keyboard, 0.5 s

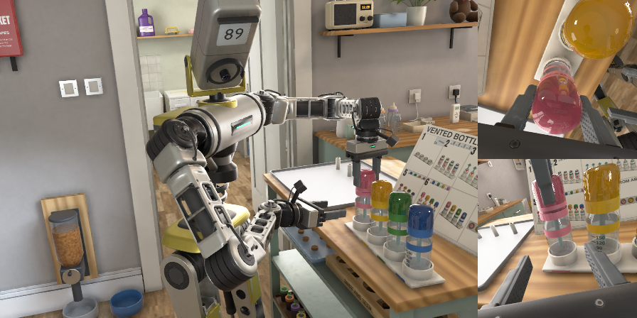R 235 499 1141, 88 14 45, 45 0 -89, 70. L 343 437 1191, 0 100 0, -92 0 -39, 55. Base. Camera 598, -2 28 96, 100 6 0

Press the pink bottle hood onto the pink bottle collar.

L> f9 x10
